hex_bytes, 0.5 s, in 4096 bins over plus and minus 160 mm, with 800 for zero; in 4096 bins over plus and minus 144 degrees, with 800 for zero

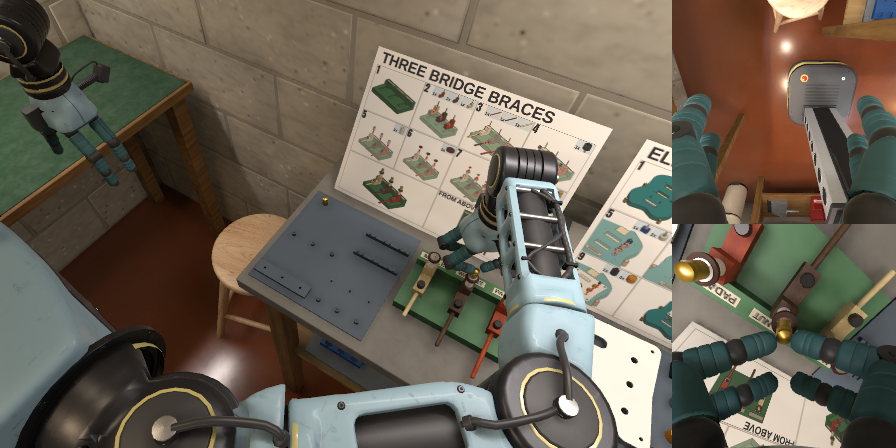R 244 609 363, 0 100 0, -100 0 -9, 8, tips 19 -12 109, 19 12 110, -19 13 109, -19 -12 109. L -392 506 500, 0 100 0, 86 0 -52, 112, tips 19 66 131, 19 -66 131, -19 -66 131, -19 66 131. Base. Camera 1553, 2 81 59, 100 -2 0

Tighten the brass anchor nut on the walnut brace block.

83F8A37F88047FF58CED2800800800800800800800800800800800800800800800800800800000800800800800800800800800800800800800800800800
